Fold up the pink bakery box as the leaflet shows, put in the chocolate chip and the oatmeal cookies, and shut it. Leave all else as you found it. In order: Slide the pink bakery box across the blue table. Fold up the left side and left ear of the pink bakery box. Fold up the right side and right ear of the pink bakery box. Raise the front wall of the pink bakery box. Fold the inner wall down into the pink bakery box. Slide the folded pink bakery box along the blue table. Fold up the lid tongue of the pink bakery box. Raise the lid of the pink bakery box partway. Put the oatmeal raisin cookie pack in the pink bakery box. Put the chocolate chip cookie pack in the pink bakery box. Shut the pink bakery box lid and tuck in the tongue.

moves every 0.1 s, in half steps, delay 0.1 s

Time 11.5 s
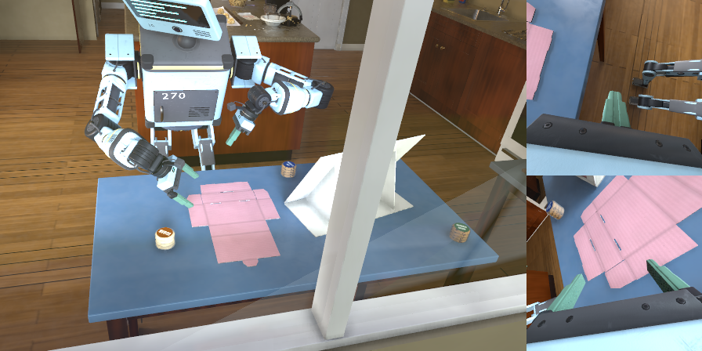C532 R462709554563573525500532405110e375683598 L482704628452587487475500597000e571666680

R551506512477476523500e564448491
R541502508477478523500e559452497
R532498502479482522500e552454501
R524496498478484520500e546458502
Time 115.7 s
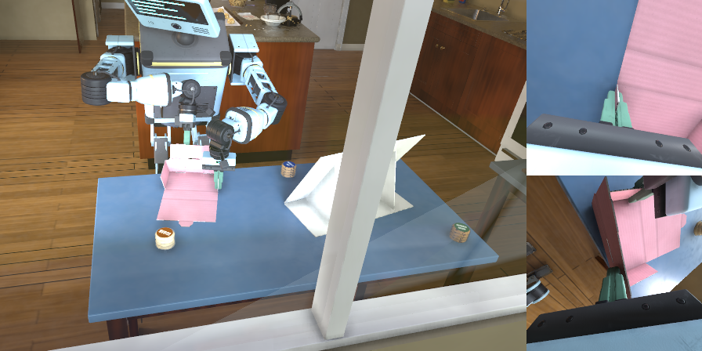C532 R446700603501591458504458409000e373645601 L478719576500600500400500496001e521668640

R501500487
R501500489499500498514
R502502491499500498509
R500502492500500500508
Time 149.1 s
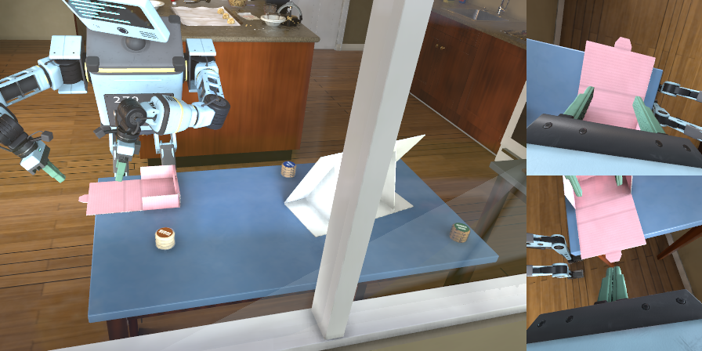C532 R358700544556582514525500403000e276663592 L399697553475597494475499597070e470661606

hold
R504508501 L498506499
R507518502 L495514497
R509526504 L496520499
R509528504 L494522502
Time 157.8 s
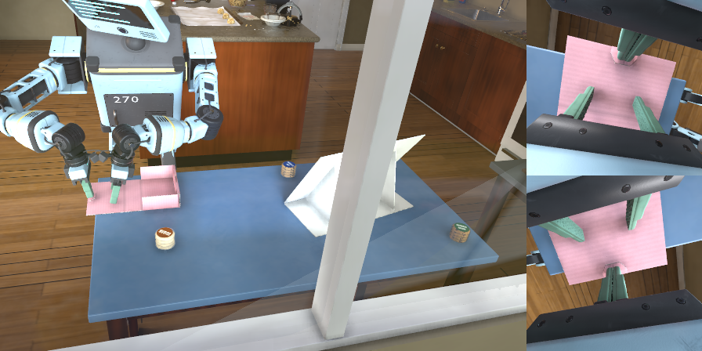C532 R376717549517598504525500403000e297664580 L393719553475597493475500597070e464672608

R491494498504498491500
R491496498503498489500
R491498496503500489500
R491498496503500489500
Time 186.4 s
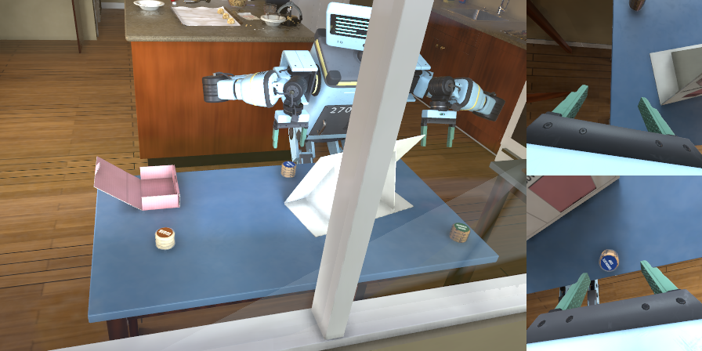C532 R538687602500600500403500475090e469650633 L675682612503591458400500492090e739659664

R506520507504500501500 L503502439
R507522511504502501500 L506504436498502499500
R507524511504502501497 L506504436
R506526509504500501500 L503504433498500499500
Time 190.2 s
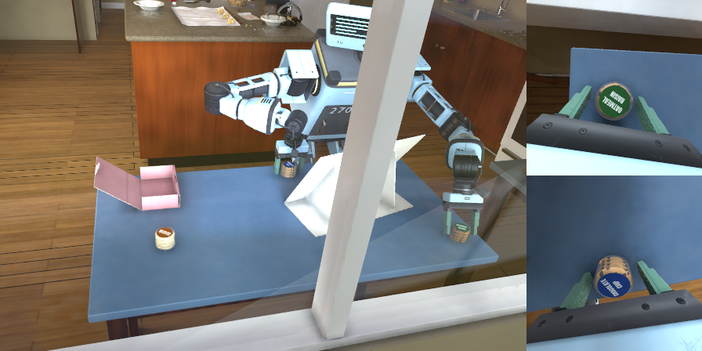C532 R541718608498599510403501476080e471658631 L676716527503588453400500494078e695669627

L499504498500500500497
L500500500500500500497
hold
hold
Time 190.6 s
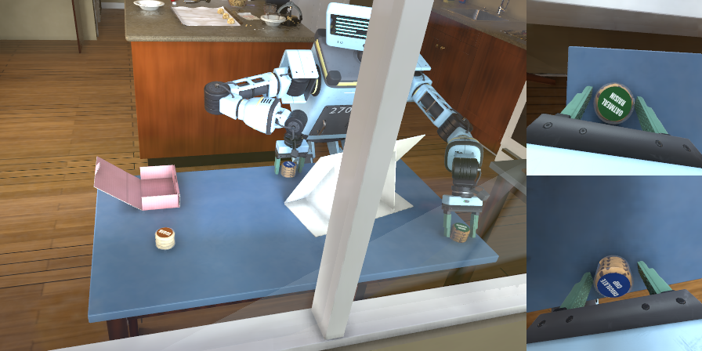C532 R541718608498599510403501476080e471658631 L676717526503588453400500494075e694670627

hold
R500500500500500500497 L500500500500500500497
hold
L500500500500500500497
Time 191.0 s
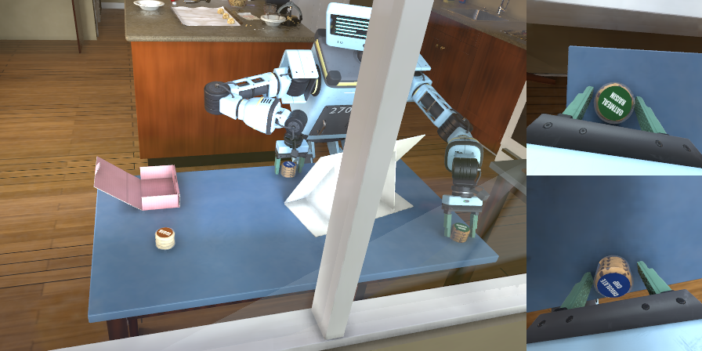C532 R541718608498599510403501476079e471658631 L676717526503588453400500493072e694670627

R500500500500500500497
L500500500500500500497
R500500500500500500497
L500500500500500500497
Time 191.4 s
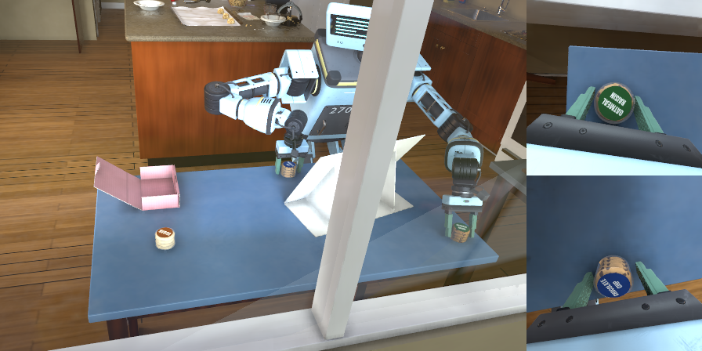C532 R541718608498599510403501476071e471658631 L676717526503588453400500493066e694670627

R500500500500500500497
L500500500500500500497
R500500500500500500497
L500500500500500500497
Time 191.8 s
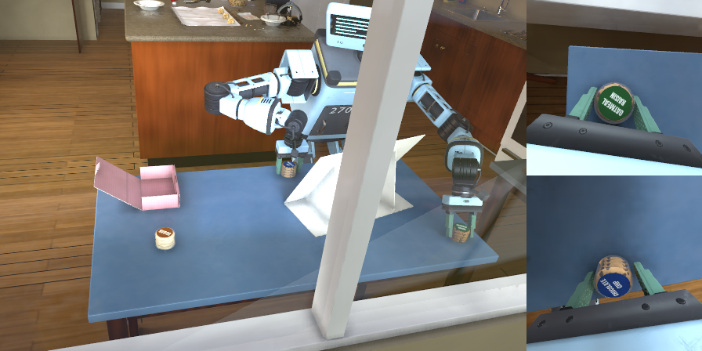C532 R541718608498599510403501476068e471658631 L676717526503588453400500493060e694670627

R500500500500500500497
L500500500500500500497
R500500500500500500497
hold
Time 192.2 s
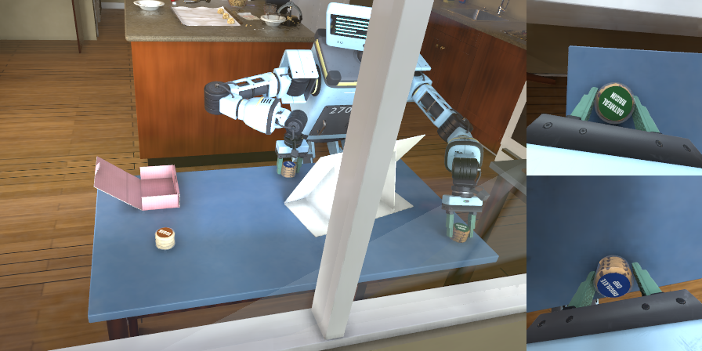C532 R541718608498599510403501476062e471658631 L676717526503588453400500493057e694670627

R500502500500500500497
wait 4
R500494500 L500482500
R501488502 L499462502
R501484502 L499452504
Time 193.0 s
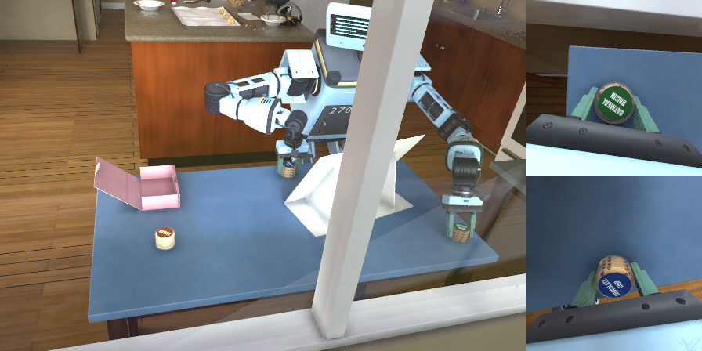C532 R541718608498599510403501476057e471658631 L676717526503588453400500493057e694669627

R500482500501500502500 L501454510e519474501
R499478498 L501454518
R499478498 L505452526
R498478499 L508450539
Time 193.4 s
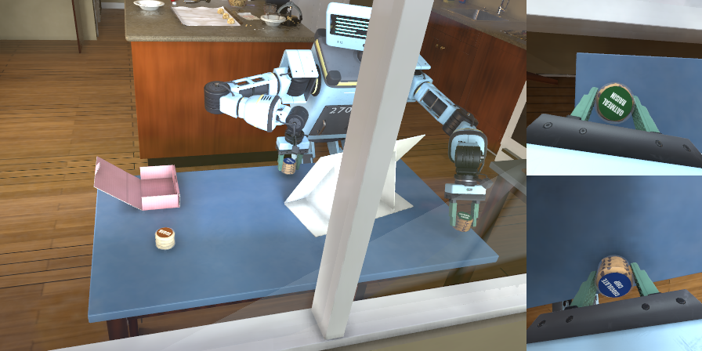C532 R541714608498599510403500476057e471657631 L676708528503588453400500493057e699665627

R498476499 L512446555
R499474498 L513454567
R499476498 L511464572
R499474498 L508476570
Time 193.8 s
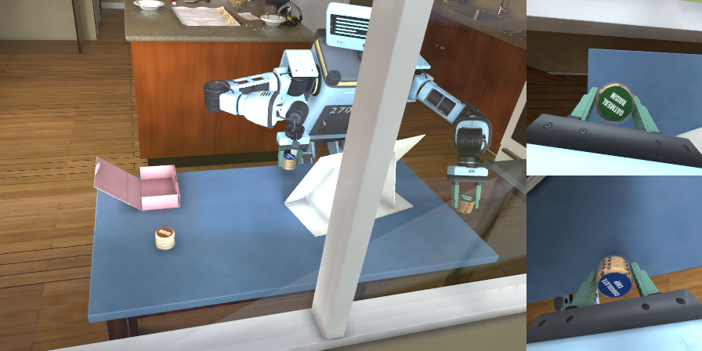C532 R541709607498599510403500477057e470656631 L678697538503588453400500493057e710663633

R497472497 L506480569
R495472497 L506482571
R494474500 L504482571e543494538
R496472501 L502484572
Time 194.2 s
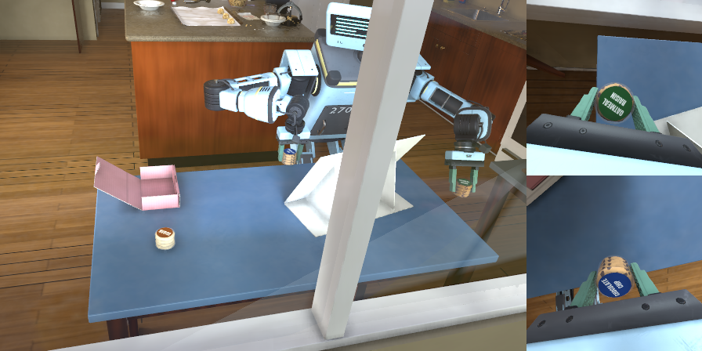C532 R540703607498599510403500477057e470655631 L680691555503588453400500493057e720664641

R496472501 L497484575
R496472501 L493488576
R496472501 L493492574
R496472499 L492490572
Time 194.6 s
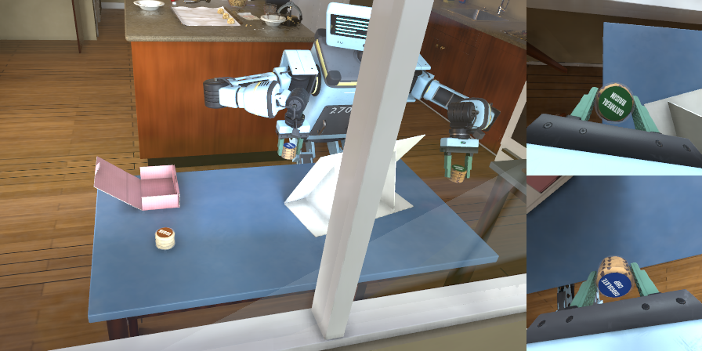C532 R539697607498599510403500476057e470653631 L680687570503588452400500493057e729663649

R494474500 L492488572
R492476500 L494490570e523492531
R492476500 L494494570e520490530
R494478500 L493494568
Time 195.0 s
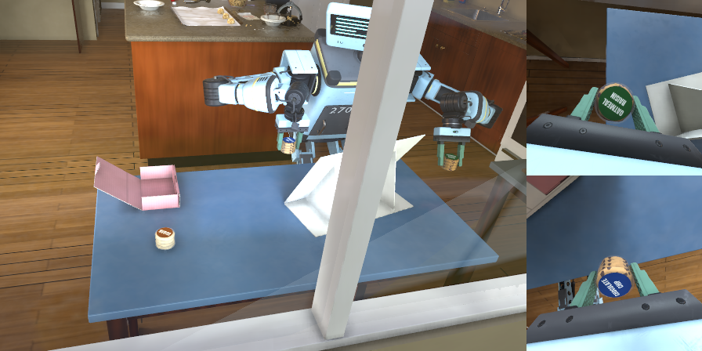C532 R538691607498599510403500477057e470652632 L678685586503588453400500493057e734663656

R494480502 L493496566
R496482501 L494498564
R496484501 L493500560
R498484499 L494498555502498499500
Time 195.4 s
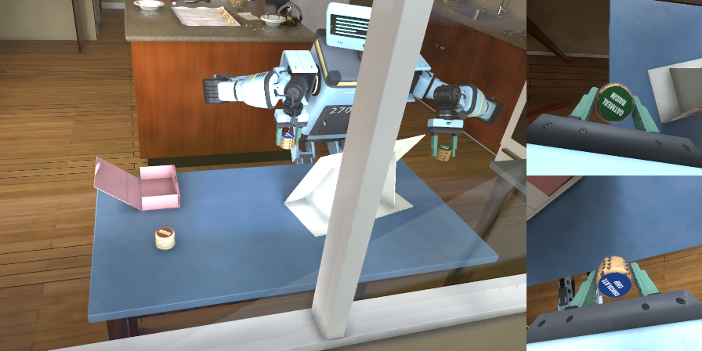C532 R537687607498599510403500476057e470651632 L677684599503588453400500493057e738662663

R495486497 L496498547
R497492497 L497498528
hold
hold
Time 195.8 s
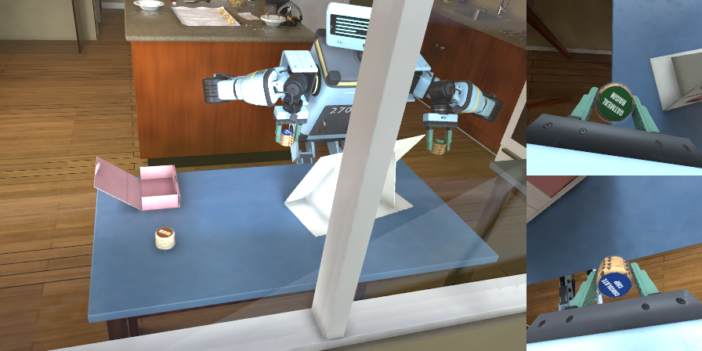C532 R536684607498599510403500477057e470650632 L676684610504588453400500493057e740661666

R500500500
hold
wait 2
R499498502
hold
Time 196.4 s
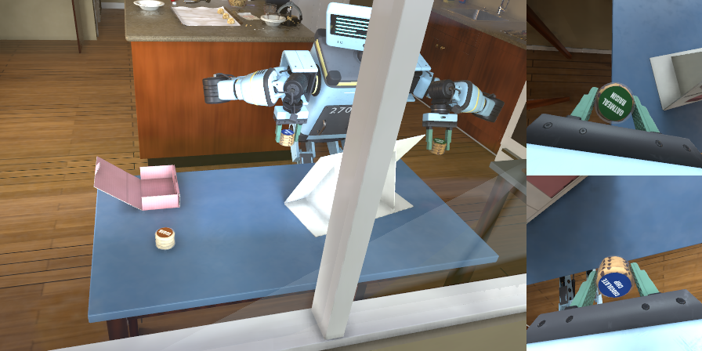C532 R536684607498599510403500476057e470651632 L676684610504588453400500493057e740661666

hold
hold
hold
B498496500
B494490500
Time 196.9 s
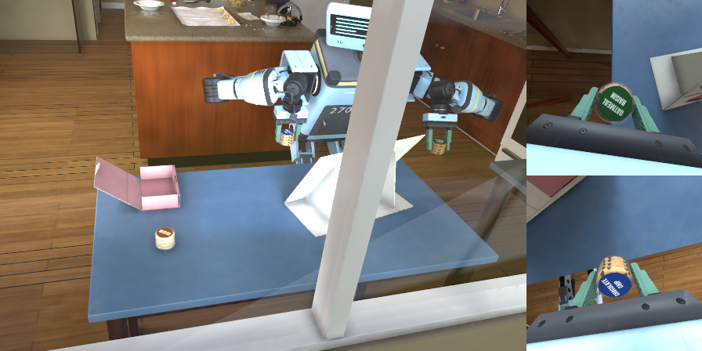C532 R536684607498599510403500477057e470650632 L676684610504588453400500493057e740661666

B489482500
R496502501 B485476499
B482471499
B480468500
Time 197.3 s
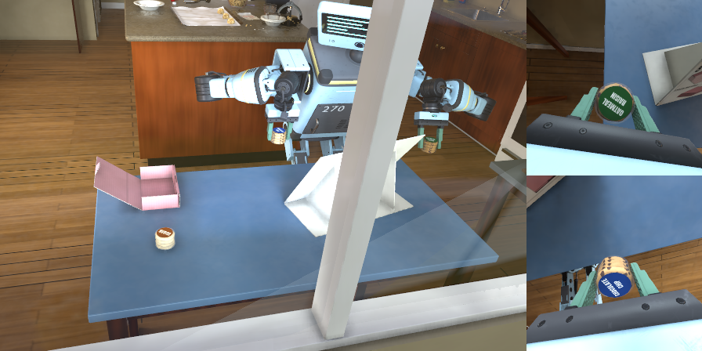C532 R528684609497599510403500477057e462650634 L669684612503588453400500493057e732661668

B479467500
B479467499
B481469499
B483472500
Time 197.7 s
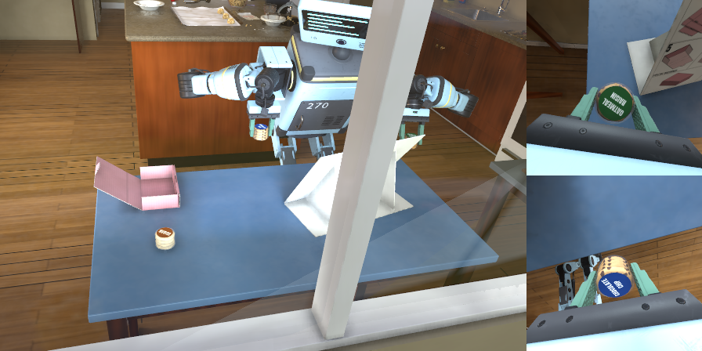C532 R512684614498599510403500477057e446650640 L652684617504588453400500493057e716661673

B486477500
B490484500
B494491500
R504498499
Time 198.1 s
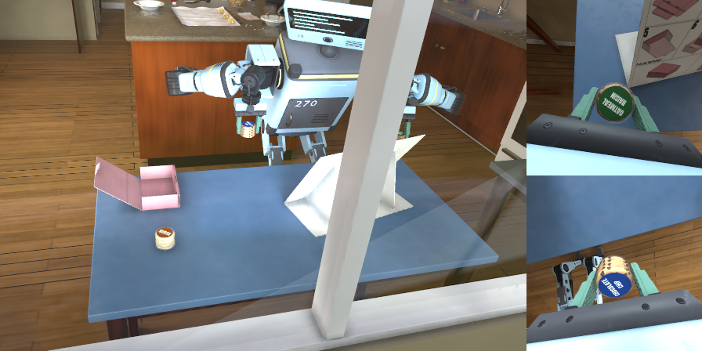C532 R500684618498599510403500477057e435650643 L640683620504588453400501493057e705661676

B500499500
B500497500
B499493499
B499491499
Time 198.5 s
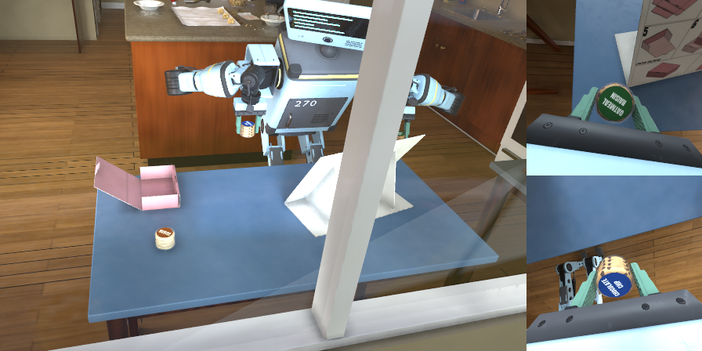C532 R500684618497599510403500477057e433650643 L640684620503588453400500493057e704661676

B499489500
B498487500
B497485500
B497483500
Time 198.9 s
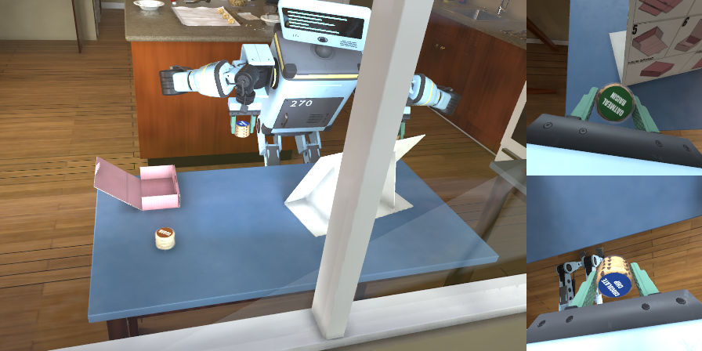C532 R494684617497599510403500477057e429650643 L635684619503588453400500493057e699661676

B497480500
B497478500
B497477500
B497476499
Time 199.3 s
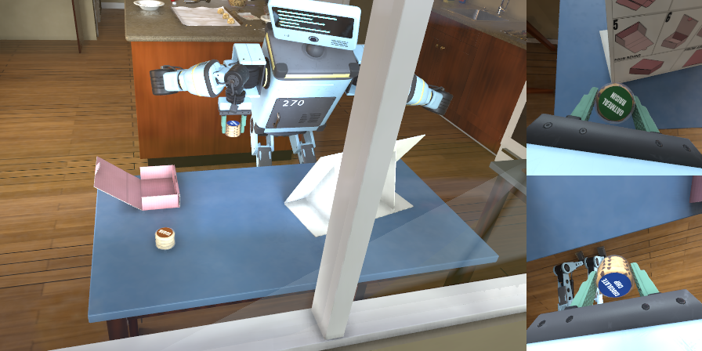C532 R485684616498599510403500477057e420650642 L626684619503588453400500493057e691661675

B496474499
B496472500
B496470500
B496468500
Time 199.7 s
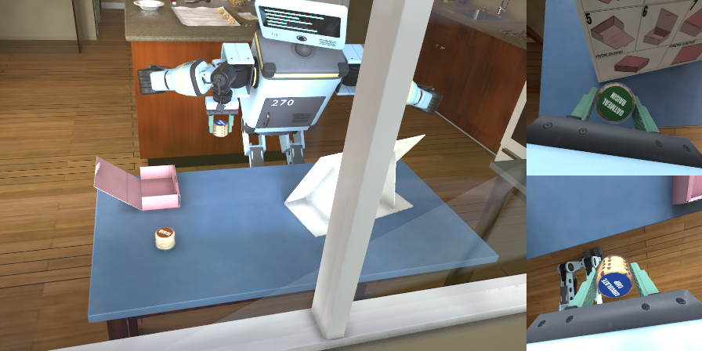C532 R475684615498599510403500477057e409650641 L616684617503588453400500493057e680661673

B495467499
B495466499
B495465499
B495464500
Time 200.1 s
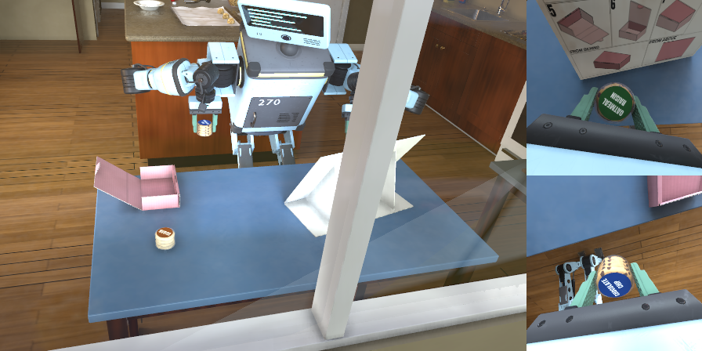C532 R459684614498599510403500477057e395650640 L599684615503588453400500493057e665661671

B495463500
B494462500
B494461499
B494460499
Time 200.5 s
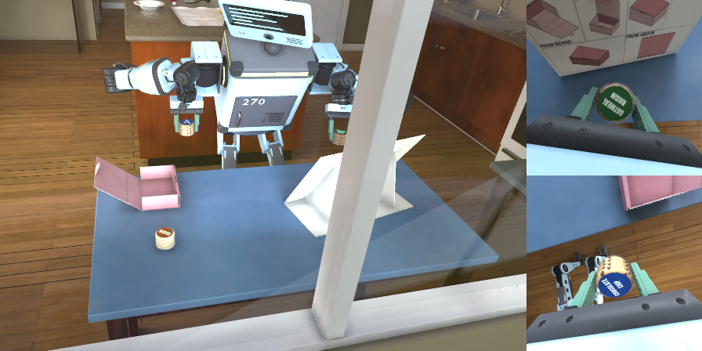C532 R445684612498599510403500477057e379650638 L585684614503588453400500493057e650661670

B495459499
B495459500
B494459500
B494459500
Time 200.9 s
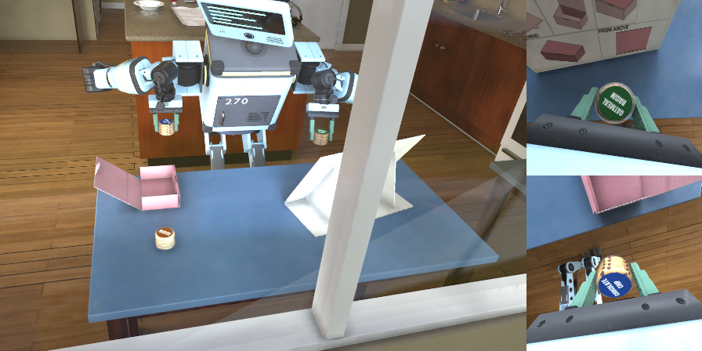C532 R425684610498599510403500477057e361650636 L565684611503588453400500494057e632661667

B494459499
B494459499
B494459499
B494460500
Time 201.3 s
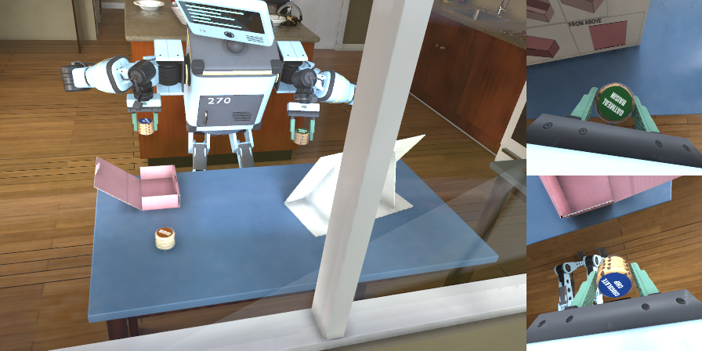C532 R409684609498599510403500478057e344650635 L550684610503588453400500494057e614661665

B494460500
B494461499
B495461499
B495462500
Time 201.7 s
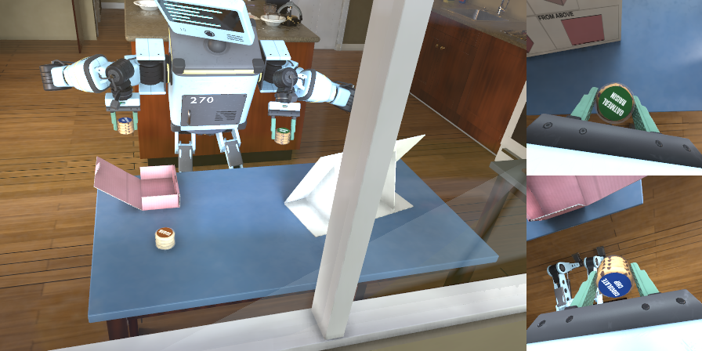C532 R390684607498599510402500478057e326650633 L530684608503588453400500494057e597661663

B495463500
B495464499
B495465499
B495466500
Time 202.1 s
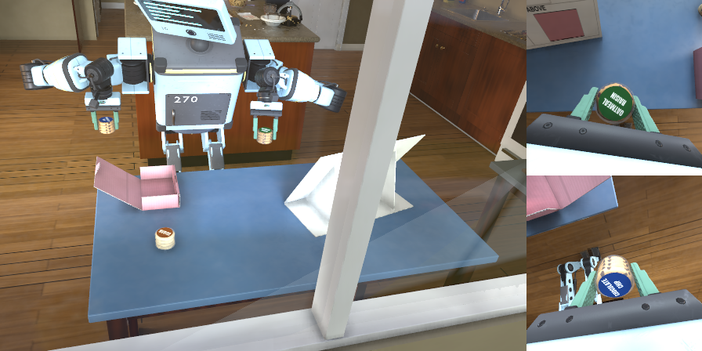C532 R374684605498599510402500478057e310650631 L514684606503588453400500494057e581661661

B495468500
B495469500
B496470499
B496472499
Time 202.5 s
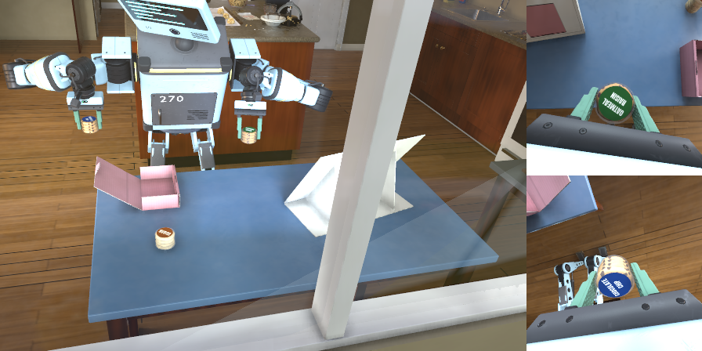C532 R360684604498599510402500478057e296650630 L500684604503588453400500494057e566661660

B496474500
B497476500
B497478500
B497480499
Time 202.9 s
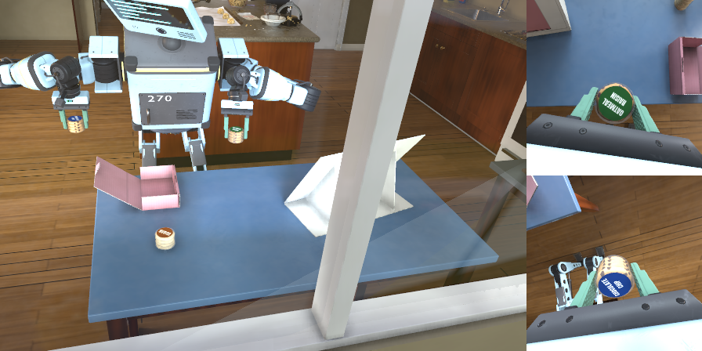C532 R349684603498599510402500478057e284650629 L489684603503588453400500494057e555661658

B497481500
B498483500
B498486500
L502500499 B498488500
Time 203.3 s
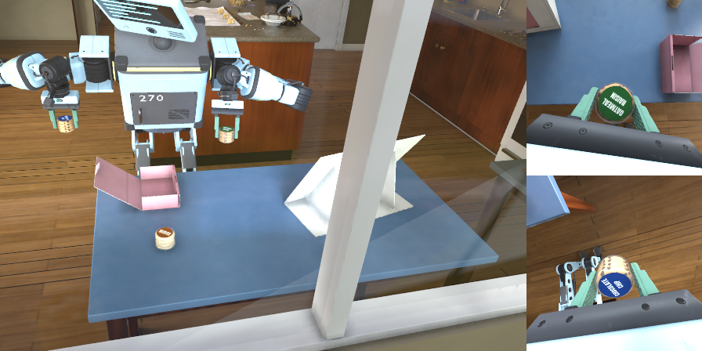C532 R341684602498599510402500478057e276650628 L481684602503588453400500494057e547661657

B499490500
B499492500
B499494499
hold
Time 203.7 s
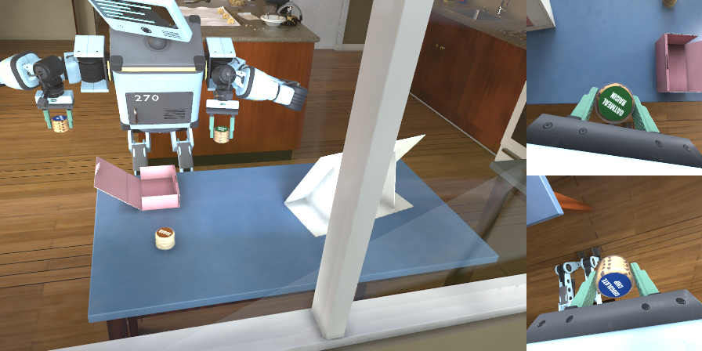C532 R337684602498599510402500478057e272650628 L478684602503588453400500494057e542661657

B500499500
hold
hold
hold
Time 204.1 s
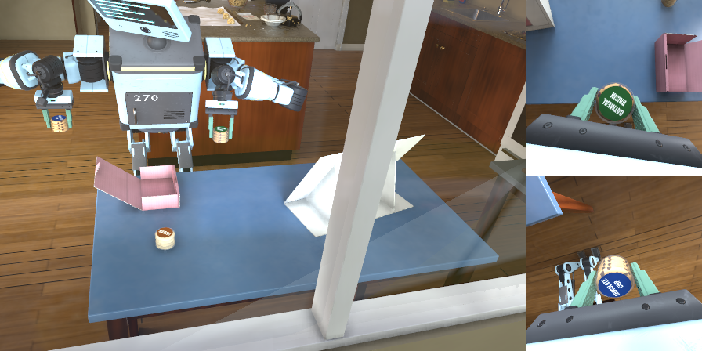C532 R336684602498599510402500478057e271650628 L477684602503588453400500495057e541661657

hold
L498500499
L488500487500498500500
L476500473
L469502463500496500500
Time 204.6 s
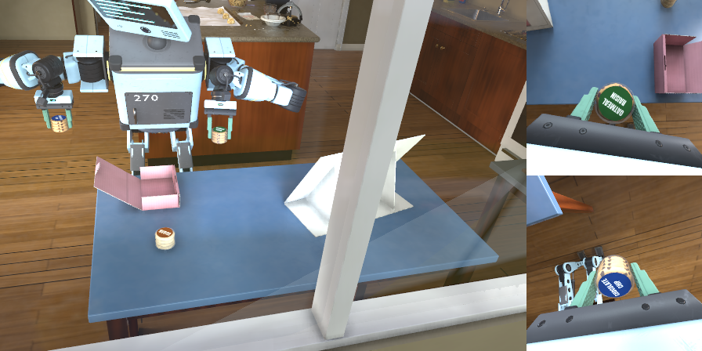C532 R336684602498599510402500478057e271650628 L475684600503588453400500494057e540662655

L466504457500496500500
L464504456500496500500e468484450
L463504454500496500500e469476454
L463504452500494500500e465486453
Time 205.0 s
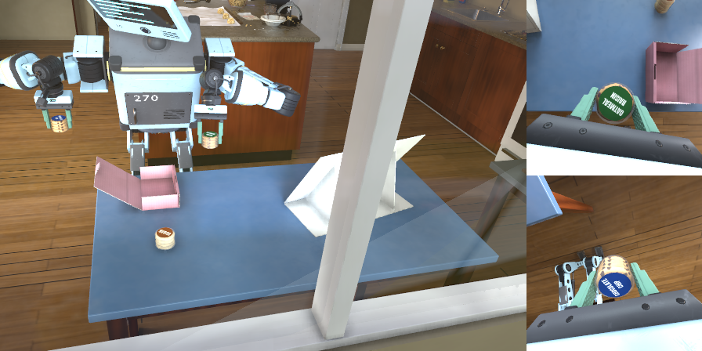C532 R336684602498599511402500478057e271651628 L468685591505589454400500491057e534661644

L460506451498494501500
L458506451498494501500
L456504452500494500500
L456506452500494500500
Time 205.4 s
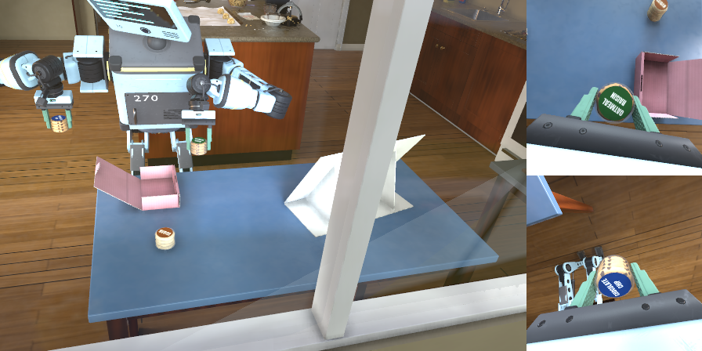C532 R336684602498599510402500478057e271651628 L459686580507588454401500486057e525660634

L456510450498494501500
L456512452498494501500
L457510453500494500500
L455512456500494500500
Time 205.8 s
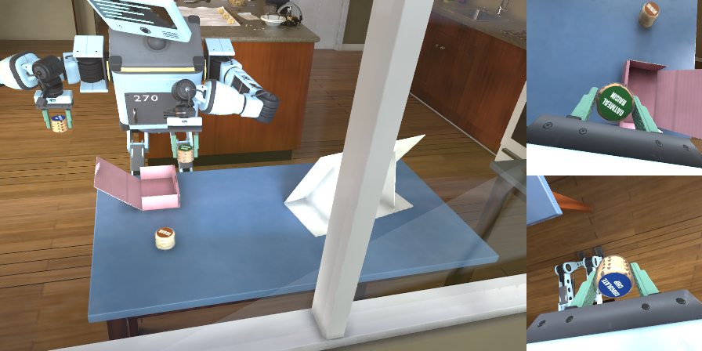C532 R336684602498599510402500478057e271651628 L449688570509588454402500482057e514661626

L456516458498494501500
L458520459498494501500e455498477
L461522461500496500500
L460522459500496500500
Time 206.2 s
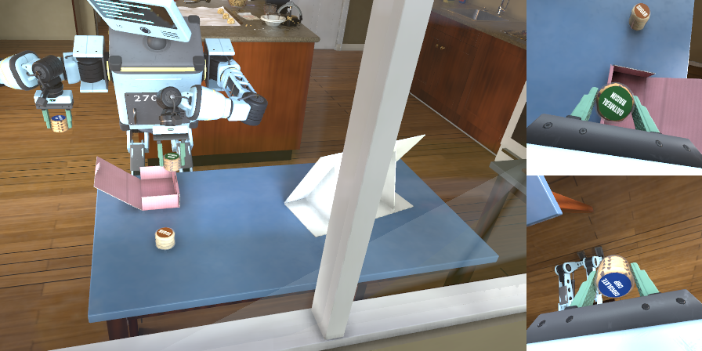C532 R336684602498599510402500478057e271651628 L441691562511588455403500478057e502661620

L460526459
L462534466
L469544475
L481550484
